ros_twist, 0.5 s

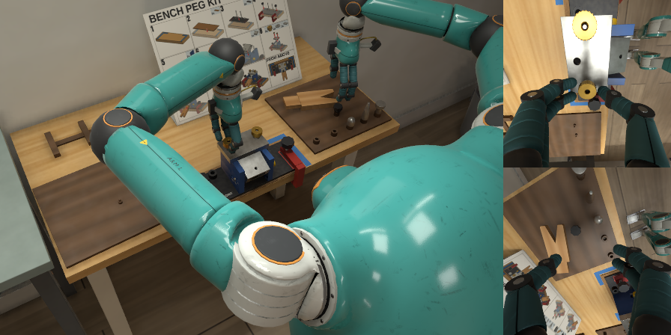R 515 -307 143, 0 0 -100, -93 38 0, 76, tips 0 -47 146, 12 46 147, -12 46 147. L 495 37 129, -1 0 -100, -99 10 2, 30, tips 0 24 145, 12 -23 147, -12 -24 146. Base. Camera -182 425 934, 54 -37 -75, -53 -85 3

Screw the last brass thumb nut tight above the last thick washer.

right_twist: {linear: {x: 0.000, y: 0.000, z: 0.000}, angular: {x: 0.00, y: 0.00, z: 0.00}}
right_gripper: {position: 0.077}
right_thumb: {thumb_x: 0.000, thumb_y: 0.000, thumb_z: 0.000}
right_index: {index_x: 0.000, index_y: 0.000, index_z: 0.000}
right_middle: {middle_x: 0.000, middle_y: 0.000, middle_z: 0.000}
left_twist: {linear: {x: 0.001, y: -0.003, z: 0.000}, angular: {x: 0.03, y: -0.02, z: 2.07}}
left_gripper: {position: 0.031}
left_thumb: {thumb_x: 0.000, thumb_y: 0.000, thumb_z: 0.000}
left_index: {index_x: 0.000, index_y: 0.000, index_z: 0.000}
left_middle: {middle_x: 0.000, middle_y: 0.000, middle_z: 0.000}
cmd_vel: {linear: {x: 0.000, y: 0.000}, angular: {z: 0.000}}
